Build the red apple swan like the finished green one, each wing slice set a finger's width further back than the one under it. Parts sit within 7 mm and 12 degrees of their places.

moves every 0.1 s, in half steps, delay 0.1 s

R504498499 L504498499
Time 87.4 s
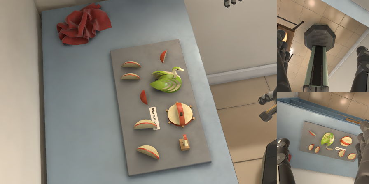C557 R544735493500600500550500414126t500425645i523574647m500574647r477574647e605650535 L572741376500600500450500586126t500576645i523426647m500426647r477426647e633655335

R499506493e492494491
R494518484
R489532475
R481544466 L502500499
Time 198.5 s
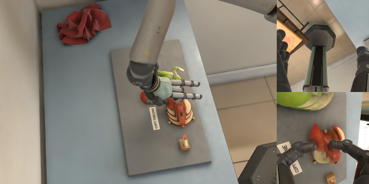C557 R505812438540591513591459506020t500480628i523602629m500518631r477601631e510677447 L578741318500600500417500556126t500576645i523426647m500426647r477426647e651655307

R499494514
R499496520
R506498529
R513502534
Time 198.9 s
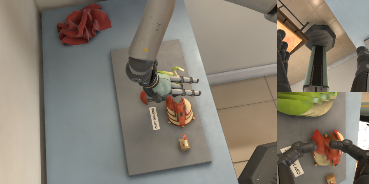C557 R504811442540591513591459506020t500480628i523602629m500518631r477601631e510676448 L578741318500600500417500556126t500576645i523426647m500426647r477426647e651655307

R519506534
R519510528
R514510519
R512508514
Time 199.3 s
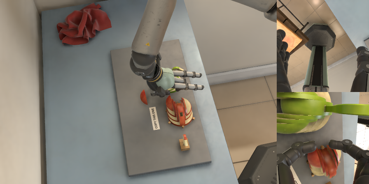C557 R507813448540591513591459506020t500480628i523602629m500518631r477601631e511676452 L578741318500600500417500556126t500576645i523426647m500426647r477426647e651655307

R509506508
R505504503
R504502502
hold
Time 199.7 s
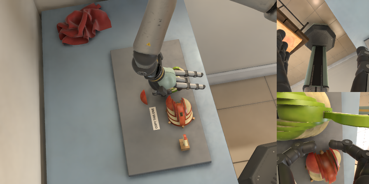C557 R508815450540590513591459506020t500480628i523602629m500518631r477601631e510678453 L578741318500600500417500556126t500576645i523426647m500426647r477426647e651655307

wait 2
R502498499
R502498496
R505496496
R505496496
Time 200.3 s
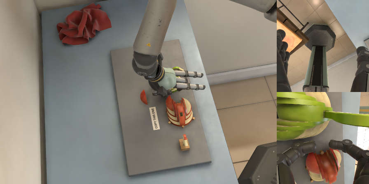C557 R508815449540591513591459506020t500480628i523602629m500518631r477601631e510678452 L578741318500600500417500556126t500576645i523426647m500426647r477426647e651655307

R503498497
R503498497
R505498496e497500487
hold
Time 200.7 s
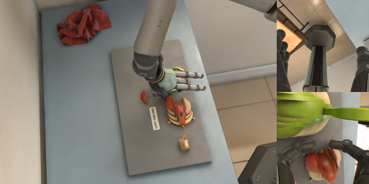C557 R509815448540591513591459506020t500480628i523602629m500518631r477601631e510678452 L578741318500600500417500556126t500576645i523426647m500426647r477426647e651655307

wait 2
R503498500
hold
R503496500t500499500m500502500
R501492502t500495500m500506500
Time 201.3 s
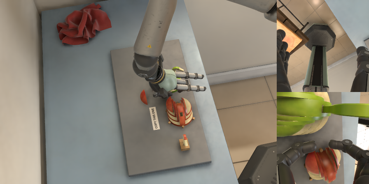C557 R509815448540591513591459506020t500480628i523602629m500518631r477601631e510677451 L578741318500600500417500556126t500576645i523426647m500426647r477426647e651655307

R500488503t500492501m500509500
R500478503501504502500t500489500m500511500
R498466501501508502500t500488503m500512503
R493458495500512503500t500487507m500512507
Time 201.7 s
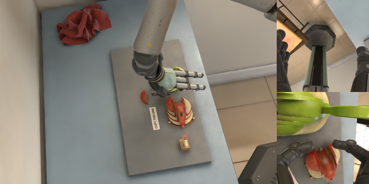C557 R508813448540591513591459505034t500474629i523602629m500525631r477601631e511675451 L578741318500600500417500556126t500576645i523426647m500426647r477426647e651655307

R488456492498518504500t500487512m500512511
R486466493498524507500t500490511m500509510
R486482496499528508500
R486490499501532510500t500498503
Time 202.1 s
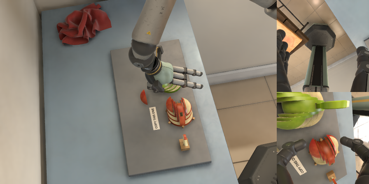C557 R506805447539592508592461495060t500461637i523603629m500539639r477601631e515669455 L578741318500600500417500556126t500576645i523426647m500426647r477426647e651655307

R486490502502534511500
R485490505502532511500
R482492507501532513500
R484494509501532513500
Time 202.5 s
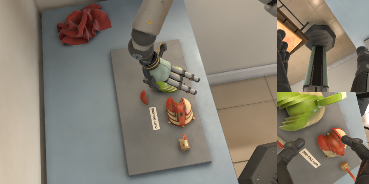C557 R502803447532595500590470470067t500457643i523602629m500542644r477601631e518667462 L578741318500600500417500556126t500576645i523426647m500426647r477426647e651655307

R484494509499532511500t500499500
R484494509501532510500
R484496509502532511500t500499500
R484498509505532512500
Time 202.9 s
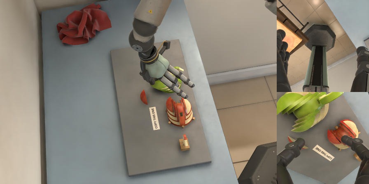C557 R497802448523597493583477449068t500456642i523602629m500542644r477601631e521666468 L578741318500600500417500556126t500576645i523426647m500426647r477426647e651655307

R484498509506532510500
R482502510505532509500
R482504513505532509500
R482506513508532509500
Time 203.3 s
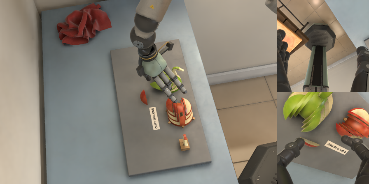C557 R493802450515599493571484431068t500456642i523602629m500542644r477601631e523666472 L578741318500600500417500556126t500576645i523426647m500426647r477426647e651655307

R484508512508532509500
R485508510508532509500
R485510510506532510500
R488512508505530509500
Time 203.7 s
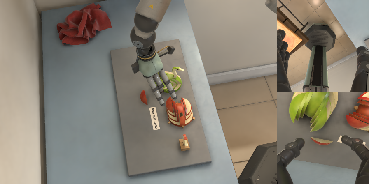C557 R488804453506600496550493414068t500456642i523602629m500542644r477601631e523668474 L578741318500600500417500556126t500576645i523426647m500426647r477426647e651655307

R488516505507528508500e490520498
R489520502505522506500
R493524501503518503500
R496520501501512502500
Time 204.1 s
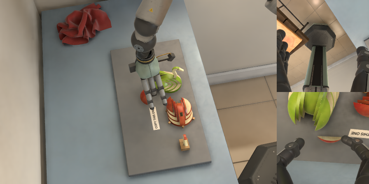C557 R485808454500600500532500405068t500456642i523603629m500542644r477601630e521671474 L578741318500600500417500556126t500576645i523426647m500426647r477426647e651655307

R498514501503508500500
R501506502
R503500500
hold
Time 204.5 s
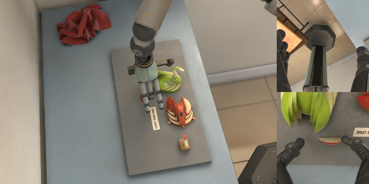C557 R484812454500600501525501403068t500456642i523603629m500542644r477601630e520675475 L578741318500600500417500556126t500576645i523426647m500426647r477426647e651655307

hold
R503508500
R503518500
R502518499
R500514500
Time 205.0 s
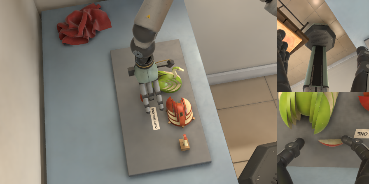C557 R484814454500600501525501403068t500456642i523603629m500542644r477601630e519677475 L578741318500600500417500556126t500576645i523426647m500426647r477426647e651655307

R497506500
R496502498
R492498497
R490498495
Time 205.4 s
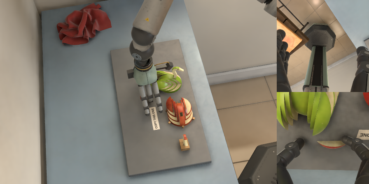C557 R483817454500600501525501403068t500456642i523603629m500542644r477601630e518680475 L578741318500600500417500556126t500576645i523426647m500426647r477426647e651655307

R489498494
R490498495
R490496495
R490496498
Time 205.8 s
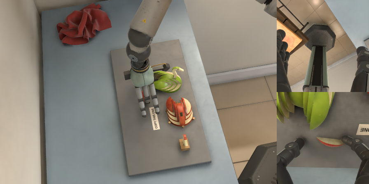C557 R480817452500600501525501403068t500456642i523603629m500542644r477601630e518682475 L578741318500600500417500556126t500576645i523426647m500426647r477426647e651655307

R489498499
R489498499
R490498501
R489496502
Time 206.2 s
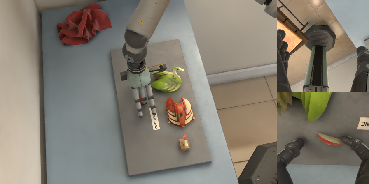C557 R477817452500600501525501403068t500456642i523603629m500542644r477601630e517683475 L578741318500600500417500556126t500576645i523426647m500426647r477426647e651655307

R490496504
R490496504
R491498505
R490498506
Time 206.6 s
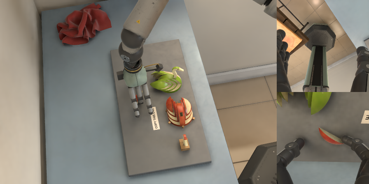C557 R474816452500600501525501403068t500456642i523603629m500542644r477601630e517685475 L578741318500600500417500556126t500576645i523426647m500426647r477426647e651655307

R491498508
R492498509
hold
hold
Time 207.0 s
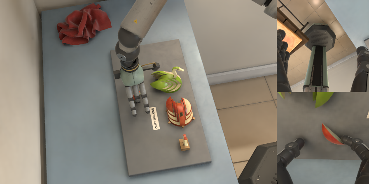C557 R472817454500600501525501403068t500456642i523603629m500542644r477601630e517686475 L578741318500600500417500556126t500576645i523426647m500426647r477426647e651655307

R503496500
hold
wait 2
R500498503
R495498507
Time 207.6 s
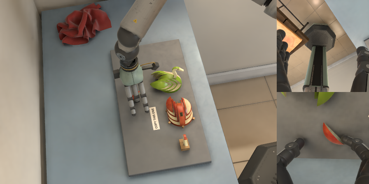C557 R472816454500600501525501403068t500456642i523603629m500542644r477601630e517686475 L578741318500600500417500556126t500576645i523426647m500426647r477426647e651655307

R494498508
R495496507
R500494503
R506492498
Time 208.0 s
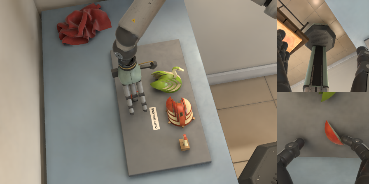C557 R470817455500600501525501403068t500456642i523603629m500542644r477601630e517686475 L578741318500600500417500556126t500576645i523426647m500426647r477426647e651655307

R509486495
R509482495
R506486498
hold
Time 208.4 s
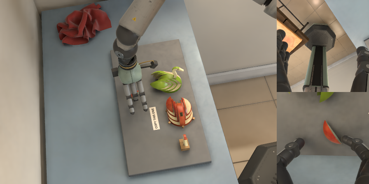C557 R471814454500600501525501403068t500456642i523603629m500542644r477601630e517684475 L578741318500600500417500556126t500576645i523426647m500426647r477426647e651655307

hold
R503498500
hold
R503498497498496501500t500504495m500496496r500501499
R502496490498490501500t500508490m500493491
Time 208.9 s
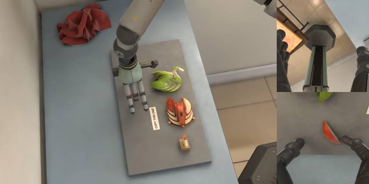C557 R471814454500600501525501403068t500456642i523603629m500542644r477601630e517684475 L578741318500600500417500556126t500576645i523426647m500426647r477426647e651655307

R502496485500482500500t500511487m500490487
R501498480499474498500t500510490m500490490
R500500482497470500500t500507494m500490495
R501498486497470500500m500490499
